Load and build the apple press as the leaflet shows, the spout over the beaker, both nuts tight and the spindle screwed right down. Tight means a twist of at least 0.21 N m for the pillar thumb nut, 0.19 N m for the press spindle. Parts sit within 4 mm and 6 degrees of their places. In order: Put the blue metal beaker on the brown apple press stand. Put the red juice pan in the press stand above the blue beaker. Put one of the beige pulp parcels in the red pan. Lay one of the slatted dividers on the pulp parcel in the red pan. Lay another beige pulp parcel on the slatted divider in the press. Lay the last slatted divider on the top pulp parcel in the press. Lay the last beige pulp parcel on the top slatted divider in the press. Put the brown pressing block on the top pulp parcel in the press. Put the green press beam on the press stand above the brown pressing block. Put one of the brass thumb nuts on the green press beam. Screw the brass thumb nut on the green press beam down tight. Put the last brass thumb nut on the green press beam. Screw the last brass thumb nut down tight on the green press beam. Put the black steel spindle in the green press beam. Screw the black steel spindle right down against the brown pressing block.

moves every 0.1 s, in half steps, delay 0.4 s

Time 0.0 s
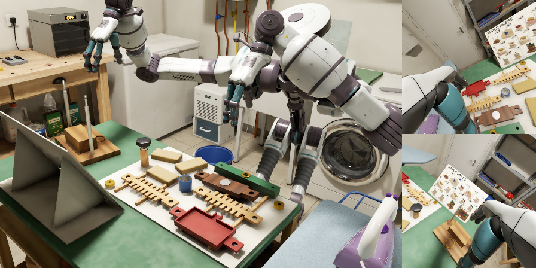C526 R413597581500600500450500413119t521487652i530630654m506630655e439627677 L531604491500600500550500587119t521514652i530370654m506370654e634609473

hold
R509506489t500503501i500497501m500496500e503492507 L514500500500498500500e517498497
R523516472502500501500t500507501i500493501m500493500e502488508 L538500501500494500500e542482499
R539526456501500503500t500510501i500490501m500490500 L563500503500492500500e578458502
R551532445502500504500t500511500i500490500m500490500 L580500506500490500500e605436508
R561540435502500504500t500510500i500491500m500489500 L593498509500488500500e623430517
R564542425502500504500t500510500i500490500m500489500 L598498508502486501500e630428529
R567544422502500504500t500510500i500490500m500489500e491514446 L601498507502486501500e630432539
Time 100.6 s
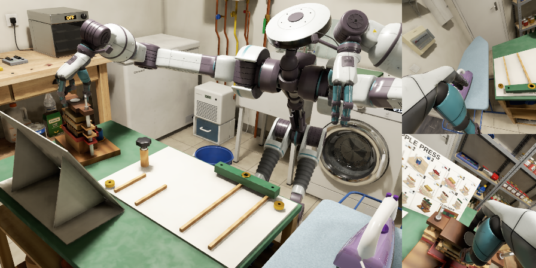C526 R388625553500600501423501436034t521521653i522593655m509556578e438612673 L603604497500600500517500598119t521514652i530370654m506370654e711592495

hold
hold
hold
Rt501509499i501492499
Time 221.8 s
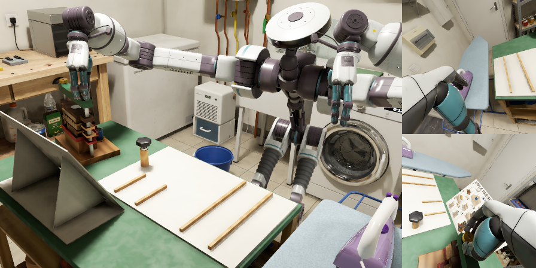C526 R404610535501600501494501400022t521537652i533580654m509580654e435606653 L603604497500600500517500598119t521514652i530370654m506370654e712591495

R502500497501600503500m499495498
R502500497501604503500
R502500497502608501500t502509498
R502500497503578502500t501504499i500498499m500498499e504478433
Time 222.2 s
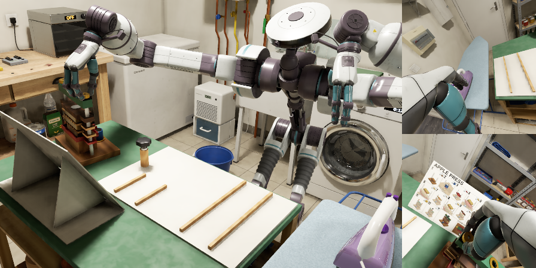C526 R404610535501600500431501428022t520537653i533580655m509579654e436605657 L603604497500600500517500598119t521514652i530370654m506370654e712591495

R502498497505528503500t500499500i500501500m501500500
R500498500503470502500m501500500
R499500502502422501500t501499500i500501500m500501500
R499500502500400500500i500501500
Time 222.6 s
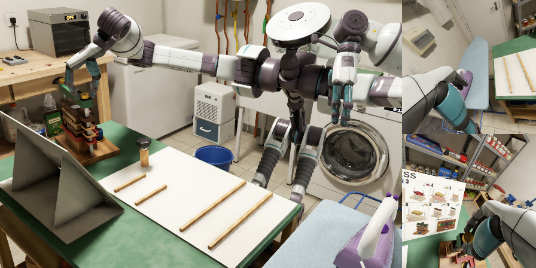C526 R404610535501600499400501495022t520537653i533580655m508579654e436602645 L603604497500600500517500598119t521514652i530370654m506370654e712591495

R499500502498396499500t500498500i500502500m500502500e501522570
R497500501497398498500t500495500i500505500m500505500
R496500502497402498500i500504500m500505500
R496500502497406498500
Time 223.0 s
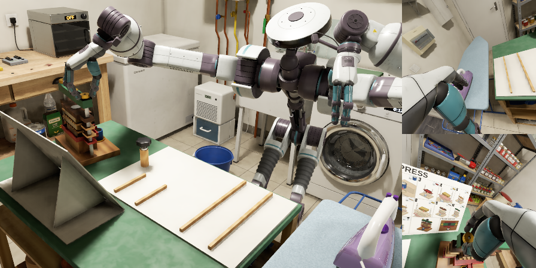C526 R404610535500600502411500455026t521535653i533582655m509581654e435604651 L603604497500600500517500598119t521514652i530370654m506370654e712591495

R496500502498406496500e499506487
R497502501499406497500t501502500i500499500m500498500
R498500499499404497500t501505500i500495500m500494500
R498502496499404497500t500507500m500495500e498494424
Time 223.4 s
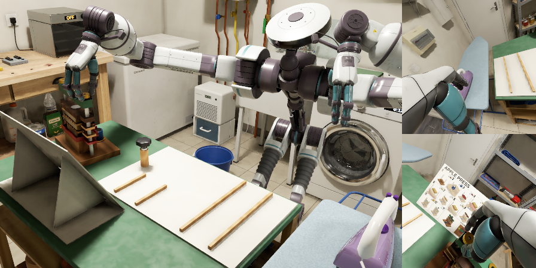C526 R404610535499600501457501410035t521531653i533586655m509586654e436606657 L603604497500600500517500598119t521514652i530370654m506370654e712591495

R498502496499432497500t500503500i500495500m500495500
R500500500501468498500t500498500i500495500m500495500
Rt500499500i500498500m500499500
Rt500504499i500498499m500499499
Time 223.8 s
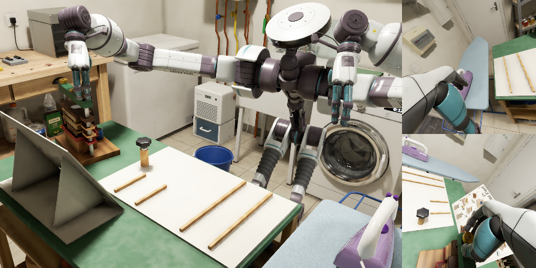C526 R404610535499600500526500403029t522533653i533583655m509583655e435608650 L603604497500600500517500598119t521514652i530370654m506370654e712591495

Rt501510498i499497498m500497498
Rt501513497i499495498m500495498
Rt501513497i499494498m500494498
R500498500500502500500t502521494i499489497m500490496
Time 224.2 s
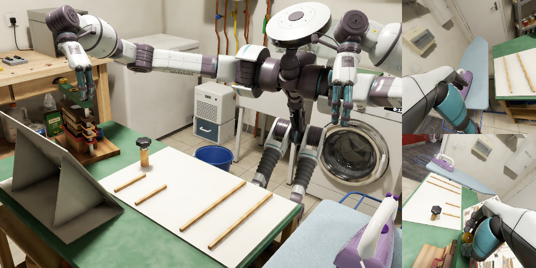C526 R404610535500600500548500412026t521533653i534580655m509579655e435607642 L603604497500600500517500598119t521514652i530370654m506370654e712591495

R498498499500506500500t503528490i498485495m499486494
R498498499500518500500t503528490
R500496500500530500500t503529490i497485495m499486494
R501496498500538500500
R500496500499540502500
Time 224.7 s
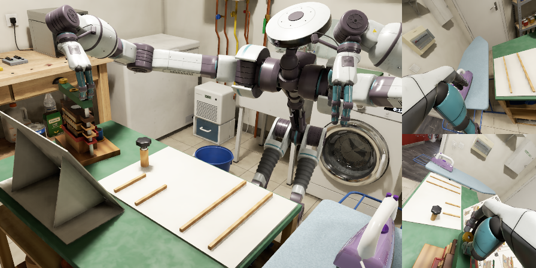C526 R403610535500600500546500411021t522537652i534579654m509579654e435607642 L603604497500600500517500598119t521514652i530370654m506370654e712591495

R500496500499538502500
R500496500498538499500e502496533 Le502500501
R499496497498540499500 Le497504498
R500496500499540502500
